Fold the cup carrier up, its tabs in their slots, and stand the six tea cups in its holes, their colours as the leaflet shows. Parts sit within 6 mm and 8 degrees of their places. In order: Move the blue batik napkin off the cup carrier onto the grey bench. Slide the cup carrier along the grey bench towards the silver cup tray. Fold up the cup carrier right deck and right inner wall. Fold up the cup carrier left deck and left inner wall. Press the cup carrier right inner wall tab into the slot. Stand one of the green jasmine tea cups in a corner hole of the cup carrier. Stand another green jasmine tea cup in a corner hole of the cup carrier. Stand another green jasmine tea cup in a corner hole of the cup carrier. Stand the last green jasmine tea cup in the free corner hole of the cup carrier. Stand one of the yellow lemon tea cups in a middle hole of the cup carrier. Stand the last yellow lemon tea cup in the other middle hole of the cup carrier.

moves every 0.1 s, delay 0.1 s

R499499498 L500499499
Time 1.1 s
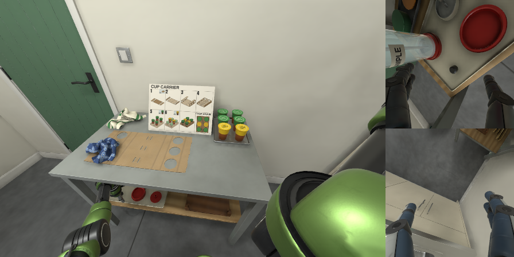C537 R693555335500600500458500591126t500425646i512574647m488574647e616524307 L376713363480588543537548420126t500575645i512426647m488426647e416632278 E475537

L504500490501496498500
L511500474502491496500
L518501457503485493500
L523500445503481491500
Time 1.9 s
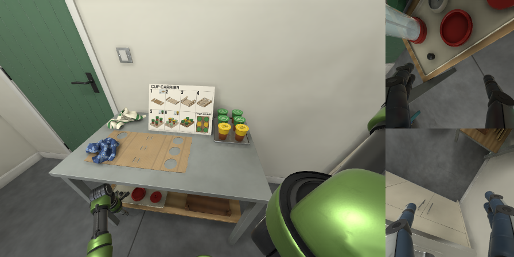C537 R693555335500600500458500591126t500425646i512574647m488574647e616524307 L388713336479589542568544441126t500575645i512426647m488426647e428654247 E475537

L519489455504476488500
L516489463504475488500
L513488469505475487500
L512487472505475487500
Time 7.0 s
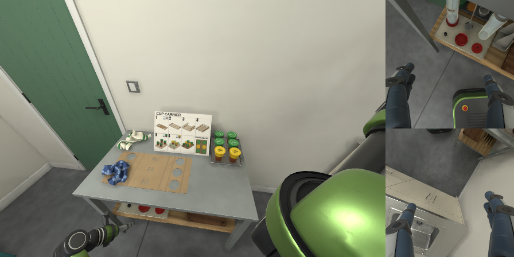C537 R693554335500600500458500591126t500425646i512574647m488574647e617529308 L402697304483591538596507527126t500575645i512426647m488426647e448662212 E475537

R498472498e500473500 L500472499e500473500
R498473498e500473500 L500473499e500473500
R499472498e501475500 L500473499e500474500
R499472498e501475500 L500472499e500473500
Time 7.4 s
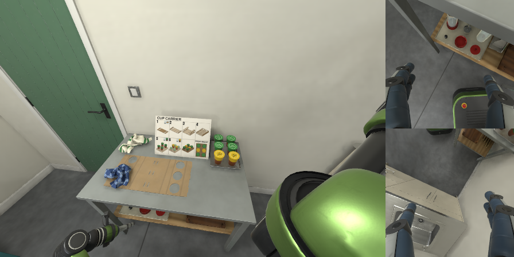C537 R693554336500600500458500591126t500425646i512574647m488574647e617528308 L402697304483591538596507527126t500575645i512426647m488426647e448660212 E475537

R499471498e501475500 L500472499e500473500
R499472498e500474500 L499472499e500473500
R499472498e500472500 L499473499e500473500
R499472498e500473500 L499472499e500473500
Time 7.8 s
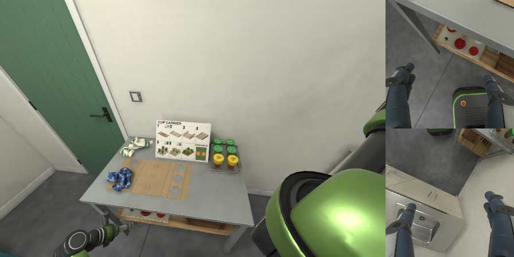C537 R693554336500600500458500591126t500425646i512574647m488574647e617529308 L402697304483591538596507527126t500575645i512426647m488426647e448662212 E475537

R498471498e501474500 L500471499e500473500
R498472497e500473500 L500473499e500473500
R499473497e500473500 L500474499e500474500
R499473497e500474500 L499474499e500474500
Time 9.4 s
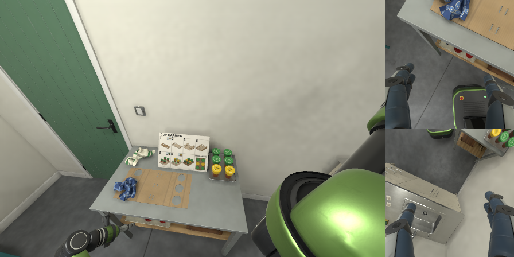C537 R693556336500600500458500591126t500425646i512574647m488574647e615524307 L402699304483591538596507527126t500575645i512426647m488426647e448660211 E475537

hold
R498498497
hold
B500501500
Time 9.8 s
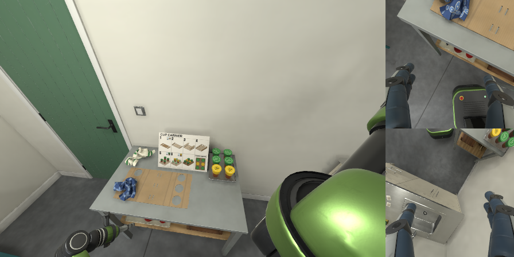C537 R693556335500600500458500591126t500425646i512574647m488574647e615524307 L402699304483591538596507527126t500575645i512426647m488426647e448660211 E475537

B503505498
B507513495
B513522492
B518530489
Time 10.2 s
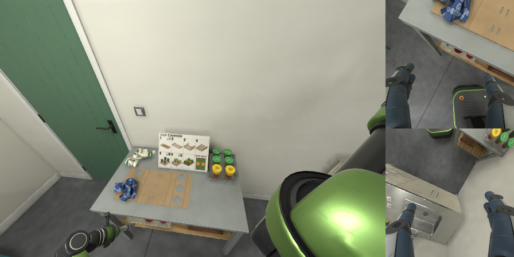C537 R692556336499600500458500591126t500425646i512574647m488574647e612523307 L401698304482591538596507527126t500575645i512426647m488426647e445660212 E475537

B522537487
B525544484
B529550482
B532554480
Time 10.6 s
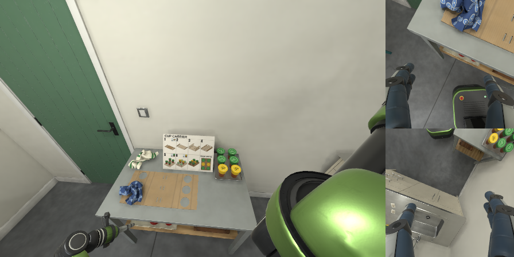C537 R693555335500600500458500591126t500425646i512574647m488574647e617523308 L401699304483591538596507527126t500575645i512426647m488426647e451660211 E475537

B533556480
B534558479
B535559479
B534558479
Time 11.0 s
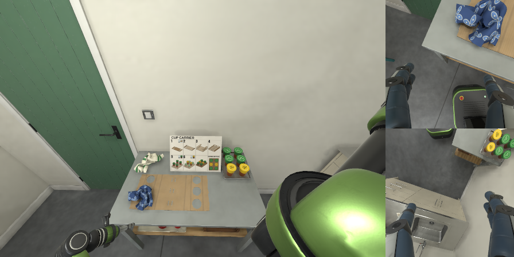C537 R693556336500600500458500591126t500425646i512574647m488574647e618524308 L402699304483591538596507527126t500575645i512426647m488426647e451660211 E475537

B533556480
B531552481
B528547482
B524542484
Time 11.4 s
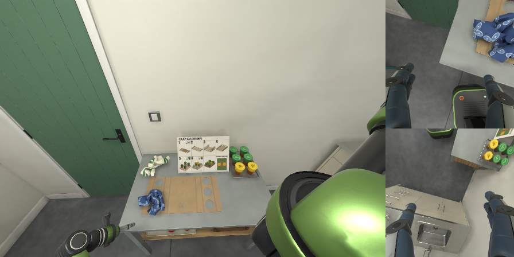C537 R693555335500600500458500591126t500425646i512574647m488574647e619524308 L403699304483591538596507527126t500575645i512426647m488426647e452660211 E475537

B520535487
B516528490
B511519493
B506511496
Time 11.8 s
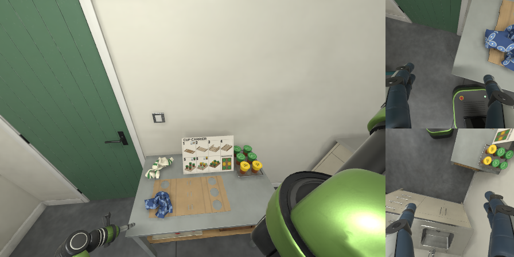C537 R694555335500600500458500591126t500425646i512574647m488574647e617524307 L403699304483591538596507527126t500575645i512426647m488426647e449660211 E475537

hold
hold
hold
hold
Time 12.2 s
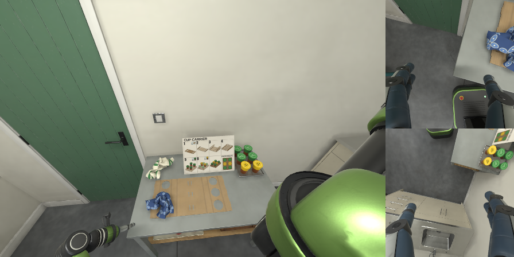C537 R693556335500600500458500591126t500425646i512574647m488574647e616524307 L402699304483591538596507527126t500575645i512426647m488426647e448660211 E475537

hold
hold
hold
hold
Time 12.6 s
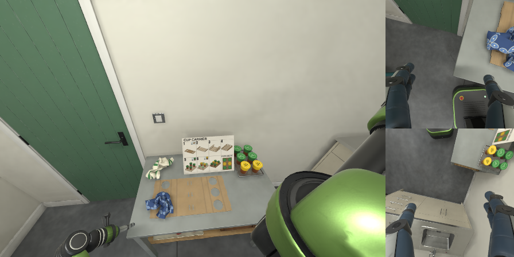C537 R693555336500600500458500591126t500425646i512574647m488574647e616524307 L402699304483591538596507527126t500575645i512426647m488426647e448660211 E475537

hold
hold
hold
hold
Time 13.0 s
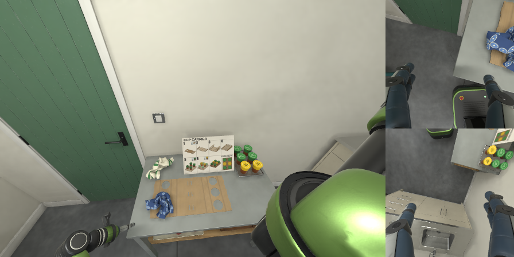C537 R693556335500600500458500591126t500425646i512574647m488574647e615524307 L402699304483591538596507527126t500575645i512426647m488426647e448660211 E475537

E501501
E513516
E535543
E557571
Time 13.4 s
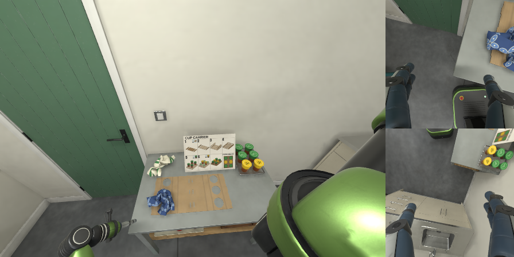C539 R696555331500600500461500592126t500425646i512574647m488574647e617523305 L404698307484591539597507525126t500575645i512426647m488426647e448660213 E477539

E568583
E559573
E538546
hold
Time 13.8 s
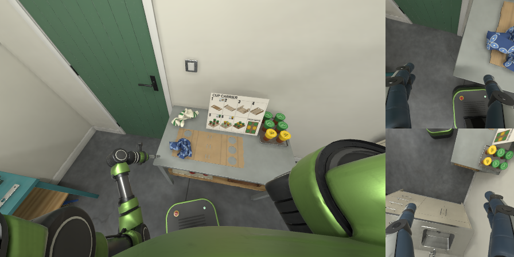C557 R715549282500600500486500599126t500425646i512574647m488574647e633517277 L427692334494591542600507499126t500575645i512426647m488426647e445654232 E492557

hold
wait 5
R498500498
R499501499
R501502501501499499500
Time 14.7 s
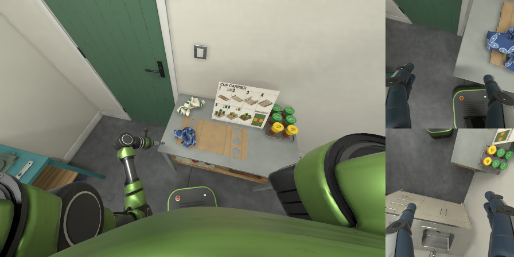C560 R717548274500600500490500599126t500425646i512574647m488574647e634517272 L431692338496591542600507495126t500575645i512426647m488426647e445653235 E494560

R502504503502499499500
R504505505503499499500
R505507506504498499500
R506509507504498498500
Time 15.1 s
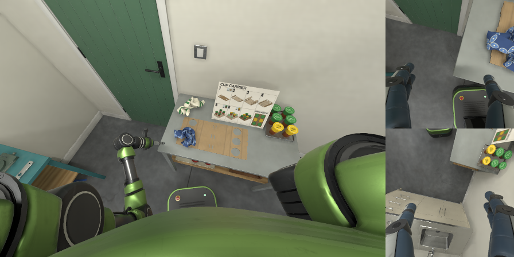C560 R718550275500600502489499599126t500425646i512574647m488574647e635519273 L431692338496591542600507495126t500575645i512426647m488426647e445653235 E494560

R507510509505498498500e505516502
R507511511506497497500e509521502
R508512512506496497500e510528503
R508514513506496497500e509529503
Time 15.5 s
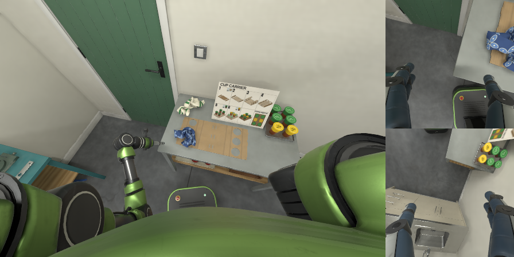C560 R722554280503600508485493599126t500425646i512574647m488574647e639527274 L431691338496591542600507495126t500575645i512426647m488426647e445653235 E494560

R508516514507496497500
R508518516508496497500
R507518517508495496500
R506519518509494495500
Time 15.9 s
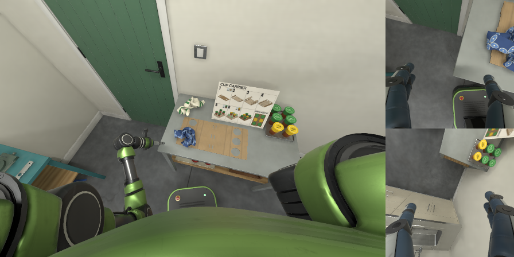C560 R725560286506599516480485597126t500425646i512574647m488574647e641538275 L431691338496591542600507495126t500575645i512426647m488426647e445653235 E494560

R504520518509493495500
R502522519510493495500
R500522519510493495500
R497523519510493495500
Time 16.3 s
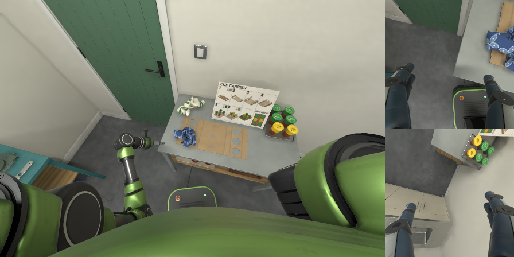C560 R727567293510596527471476593126t500425646i512574647m488574647e644554276 L431691338496591542600507495126t500575645i512426647m488426647e445653235 E494560

R495524518510493494500
R493525517510494493500
R493526515509496491500
R493527512508501490500
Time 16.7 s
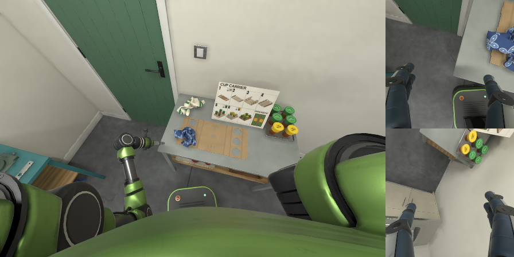C560 R726574299513592538463469588126t500425646i512574647m488574647e643567276 L431691338496591542600507495126t500575645i512426647m488426647e445653235 E494560

R493528508509507488500
R494528505510514486500
R494527504514521484500
R495524506518527484500
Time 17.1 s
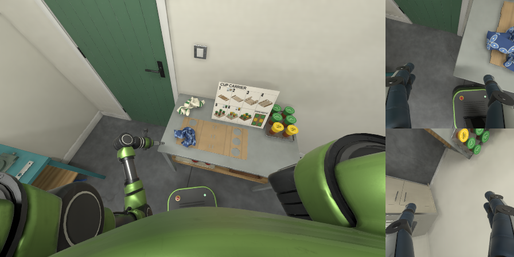C560 R725585303532583546466465587126t500425646i512574647m488574647e637592276 L431691338496591542600507495126t500575645i512426647m488426647e445653235 E494560

R495519508523531485500
R494514511527531487500
R492511512529530490500
R490509513531528493500
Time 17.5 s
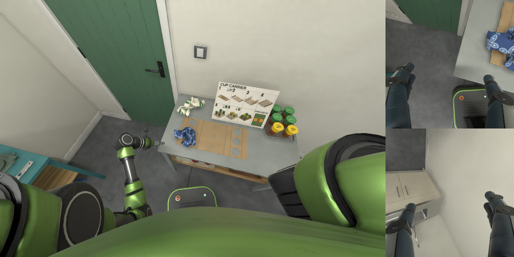C560 R724591307562561549489445583126t500425646i512574647m488574647e628610276 L431691338496591542600507495126t500575645i512426647m488426647e445653235 E494560

R489508511532528496500
R486509510533527498500
R483511509533527500500
R480514508533527502500
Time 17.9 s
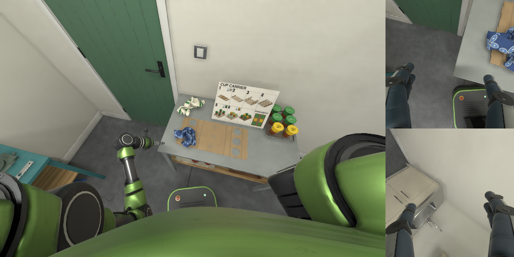C560 R721594311579542545507421561126t500425646i512574647m488574647e622618277 L431691338496591542600507495126t500575645i512426647m488426647e445653235 E494560

R477516507533526505500
R474520507533525507500
R470524506533525510500
R467528507532525512500
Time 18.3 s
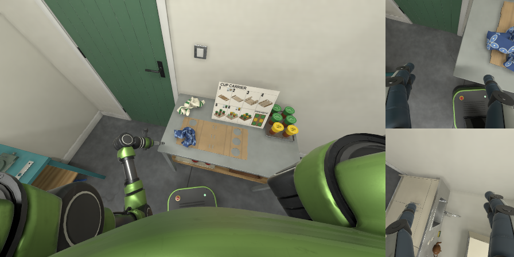C560 R715599314590530532524405521126t500425646i512574647m488574647e613627277 L432692338496591542600507495126t500575645i512426647m488426647e445653235 E494560

R463531508531524515500
R459534509529523517500
R455536510527522519500
R452538510526522521500
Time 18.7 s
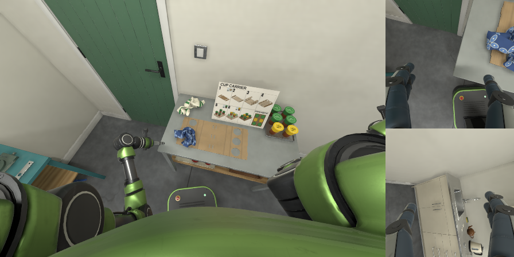C560 R703610317592536517539411477126t500425646i512574647m488574647e603635277 L432691338496591542600507495126t500575645i512426647m488426647e445653235 E494560

R449539511524521523500
R445539511523521525500
R441538511520520526500
R438538511518519527500
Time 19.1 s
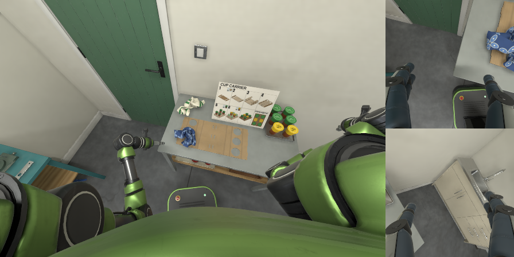C560 R685624321583555508549435442126t500425646i512574647m488574647e593641275 L432691338496591542600507495126t500575645i512426647m488426647e445653235 E494560

R434537512516517528500
R428536514514516529500
R420535516512513531500
R408536519509509532500
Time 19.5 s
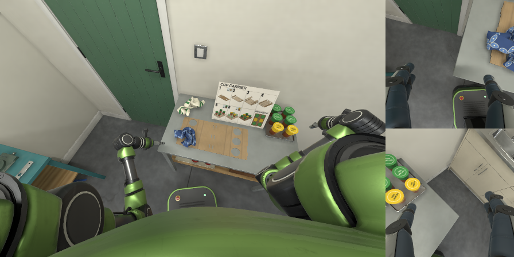C560 R659640326559581505550469419126t500425646i512574647m488574647e581647272 L432691338496591542600507495126t500575645i512426647m488426647e445653235 E494560

R393538523507502532500
R385538525504492528500
R389534523502483522500
R400529519502477515500
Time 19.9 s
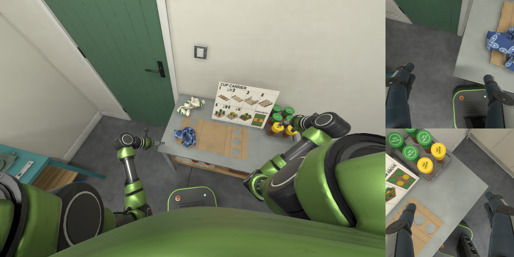C560 R628651333531594510554491416126t500425646i512574647m488574647e569651268 L432691338496591542600507495126t500575645i512426647m488426647e445653235 E494560

R412524515502474509500
R421522510503473505500
R429519506504473503500
R435517503504474503500
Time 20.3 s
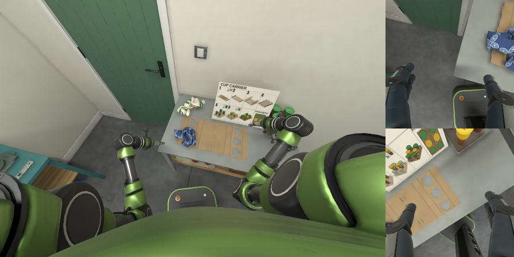C560 R595661340514597518576501435126t500425646i512574647m488574647e558653259 L432692338496591542600507495126t500575645i512426647m488426647e446653235 E494560

R441514500505476502500
R446513497505478502500
R451511495504480502500
R457509493504482502500
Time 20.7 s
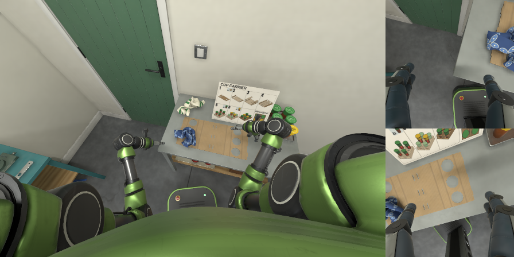C560 R572667340505596526592506462126t500425646i512574647m488574647e551653249 L432692338496591542600507495126t500575645i512426647m488426647e446653235 E494560

R462507492503484502500
R467506492503487502500
R473505492502489502500
R478504493502491502500
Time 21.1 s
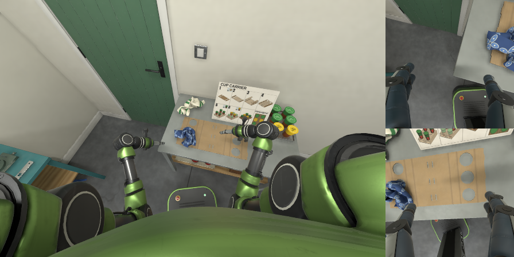C560 R560669338499596530597508478126t500425646i512574647m488574647e550653244 L432692338496591542600507495126t500575645i512426647m488426647e446653235 E494560

R483503494502493502500
R488502495501495501500
R493501496501497501500
R496500498
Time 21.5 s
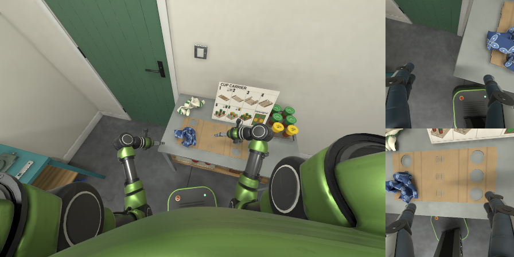C560 R553671336494595531599510487126t500425646i512574647m488574647e549653241 L432692338496591542600507495126t500575645i512426647m488426647e446653235 E494560

hold
hold
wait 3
R501499498
hold
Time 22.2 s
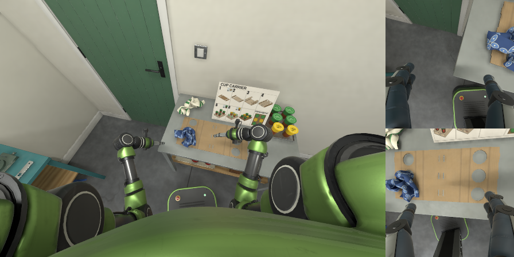C560 R552671336493595532599511488126t500425646i512574647m488574647e549652240 L432692338496591542600507495126t500575645i512426647m488426647e446653235 E494560

hold
hold
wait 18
R488508513497501500500t500505500i500495500m500495500 L513498502500501498500t500495500i500505500m500505500
R476518528495502500500t500512500i500488500m500488500 L527497506500503497500t500488500i500512500m500512500
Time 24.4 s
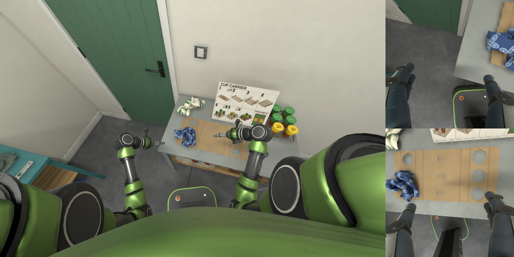C560 R551671337493595531599511488126t500426646i512573647m488573647e550653241 L433691338496591542600506495126t500574646i512427647m488427647e446653235 E494560

R465528544493503500500t500512500m500489500 L540496510499504495500t500488500i500512500m500512500
R460533551492504501500t500511499i500489499m500489499 L546497513499505494500t500489500i500511500m500511500
R456535555491504501500t500511500i500489500m500489500 L549497514499505493500t500497500i500502500m500502500
R454536554491504501500t500511500i500489500m500489500 L549498514499505493500t500487501i500510501m500510501
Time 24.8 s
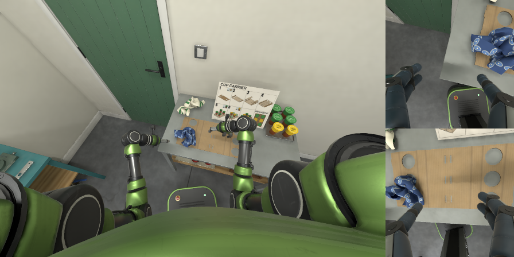C560 R538682353494598521598509483099t500441646i512557647m488557647e553653255 L448691342504591541599500490103t500561646i512441647m488441647e444653237 E494560

R452536552491504501500t500512500i500488500m500488500 L549499515500505493500t500498500i500500499m500500499
R451537550492504500500t500511498i500489498m500489498 L549502517500505493500t500489501i500509501m500509501
R449538548492503498500t500511493i500488493m500489493 L551506522500505493500t500502499i500500499m500500499
R448539546492501497500t500512487i500487487m500488487 L553509527499505493500t500492500i500506501m500506501
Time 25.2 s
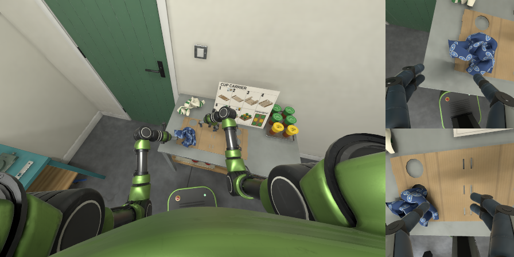C560 R522695371496599510597506477070t500456643i512543644m488543644e551651276 L465691348513591540598493484089t500552647i512446647m488446647e443653243 E494560

R448540543492501496500t500510492i500494496m500494496 L552514530499505493500t500505499i500498499m500498499
R450541538493500496500t500511498i500493499m500493499 L549518530499505493500
R460541528495500496500t500504494i500497493m500496493 L539526525
R472539518497500498500t500506498i500494497m500494497 L528532520500502496500i500498500m500498500
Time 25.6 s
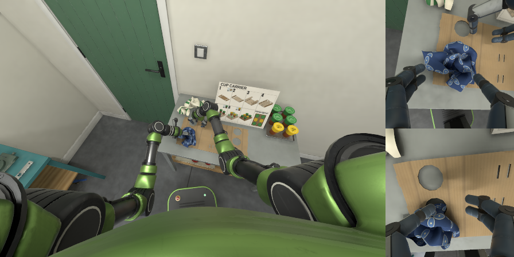C560 R505710384501600500597499477047t500468635i512532637m488533637e542642296 L482697358522590537597485479094t500556646i512445647m488445647e445652255 E494560

R485536509t500497497i500502497m500502497 L517535513
R494532503t500501499i500500499m500500499 L510534508
R499524500t500508496i500494497m500493497 L505528505
R500515499t500500499i500501500m500500499 L502523503
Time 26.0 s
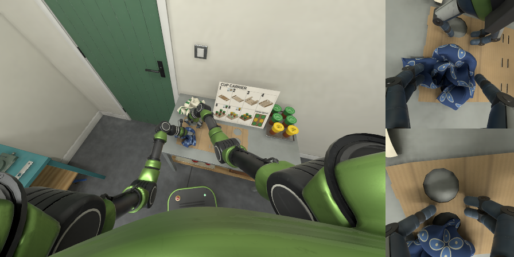C560 R501721386502600499597498477046t500469632i512532634m488532634e539637303 L487708362524590537596483478096t500557646i512444647m488444647e446651259 E494560

R500510499t500506495i500495496m500495496 L501518502
R501509498t500492500i500503498m500504498 L501516501
R501511497t500491501i500503498m500504499 L501511501
R501509498t500489503
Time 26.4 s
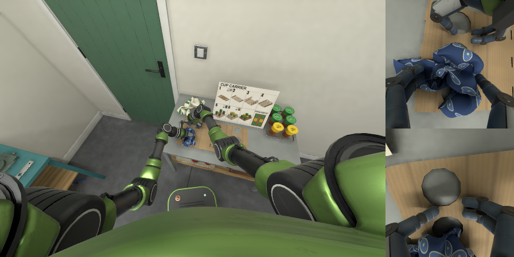C560 R501723387501600500597499477038t500473627i512528630m488529630e539636306 L487714364523590537596484478096t500557646i512444647m488444647e446651263 E494560

Rt500489503i500505501m500505501
Rt500488504
Rt500488505i500502501m500504502 Lm500503501
Lm500504501
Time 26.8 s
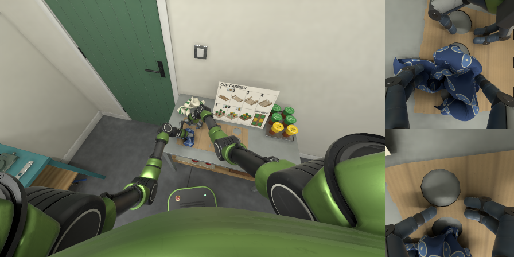C560 R501723388500600500597500477045t500470627i512531630m488532629e539636306 L487715364523590538596485478098t500557646i512444647m488441646e446651264 E494560

Rt500488505 L500502499
Rt500488505 Lm500505501
Rt500488505i500502501m500503502
Rt500487505 Lm500506501
Rt500487505i500502501
Rt500487505 Lt500498500i500502500m500507501
Rt500487505i500501501 Lt500496500i500505500m500507501
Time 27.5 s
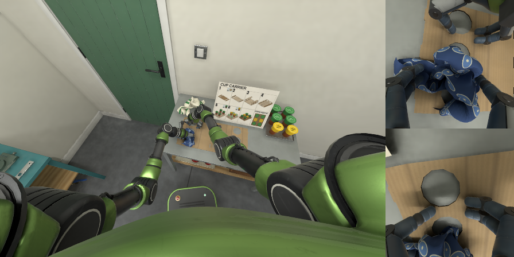C560 R501723388500600500597500477048t500468628i512533630m488533630e539636306 L487715365523590538596485478097t500557646i512444647m488442646e446651264 E494560

L500503499t500496500
Rt500488505m500502502 Lt500495500i500505500
Rt500488505 L501504499t500495500i500505500
Ri500500501 Lt500495500i500505500m500507501
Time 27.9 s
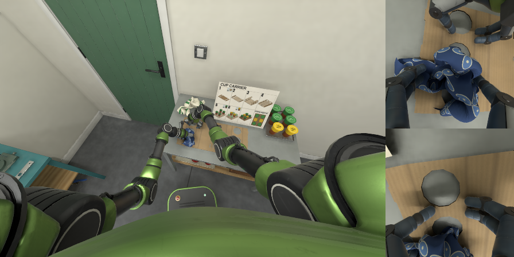C560 R501723388500600500597500477049t500467629i512533631m488533631e539636306 L487715365523590538596485478089t500552646i512449647m488443646e446651264 E494560

Lt500495500i500505500m500502501
Lt500495500i500505500
Rm500501501 Lt500495500i500505500
Ri500499500 Lt500495500i500505500m500502501
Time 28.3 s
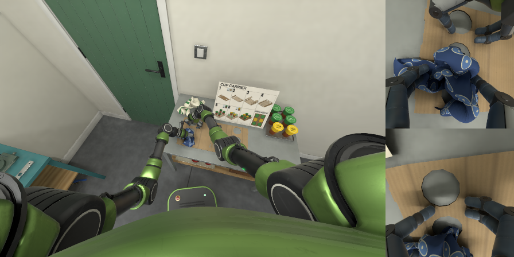C560 R501723388499600500597501477049t500466630i512533631m488533631e539636306 L487715365522590538596485478081t500546646i512455647m488442646e446651264 E494560

Lt500495500i500505500
Lt500495500i500505500
Lt500495500i500505500
Rt500489504m500501500 Lt500495500i500505500
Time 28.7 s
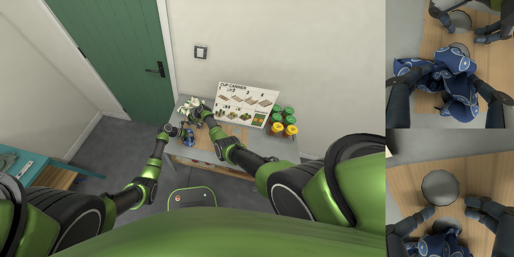C560 R501722388499600500597501477049t500466630i512532631m488532631e539636306 L487715365522590538596485478073t500541646i512461647m488442646e446651264 E494560

Ri500499499 Lt500495500i500505500
Lt500495500i500505500
Lt500495500i500505500
Lt500495500i500505500
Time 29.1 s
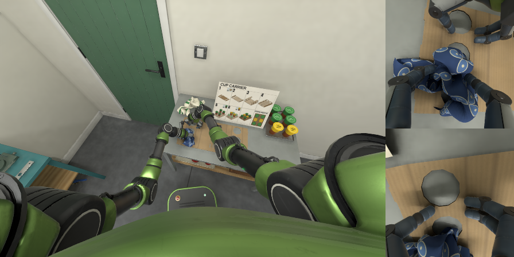C560 R501723388499600500597501477049t500466630i512532631m488533631e539636306 L487715365522590538596485478064t500535646i512466647m488442646e446651264 E494560

Rt500490504i500501500 Lt500495500i500505500
Lt500495500i500505500
Lt500495500i500505500
Lt500494500i500505500
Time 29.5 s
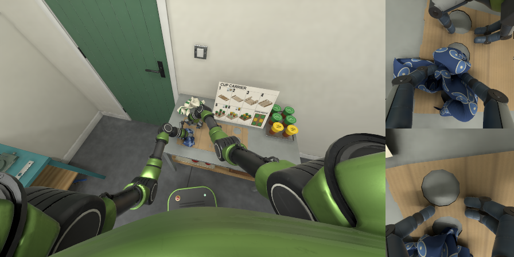C560 R501723388499600500597501477049t500466630i512532630m488533631e539636306 L487715365522590538596485478056t500530646i512471647m488442646e446651264 E494560

Lt500494500i500505500
Rm500499500 Lt500494500i500505500
Rm500499500 Lt500494500i500505500
Lt500494500i500505500
